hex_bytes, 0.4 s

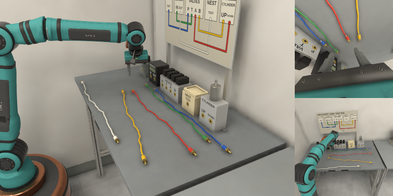R -69 429 1146, -4 94 33, -99 0 -11, 63. Camera 558, -2 45 89, 100 4 0

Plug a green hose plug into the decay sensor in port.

6AB68BB3B6EF7395776C3
